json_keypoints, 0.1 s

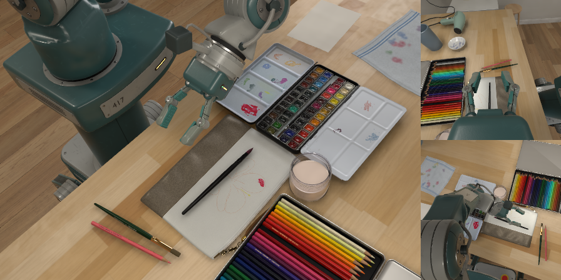R 378 -85 192, -10 -87 -48, -99 11 0, 40. Camera 662 -284 628, -43 39 -81, 79 61 -13
{"arm": {"points": [390.1, 19.0, 250.0, 408.3, -88.7, 192.0, 348.7, -82.2, 192.1]}}

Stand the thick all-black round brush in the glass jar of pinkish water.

{"arm": {"points": [390.3, 16.2, 222.1, 403.9, -80.2, 147.9, 356.7, -74.5, 147.2]}}
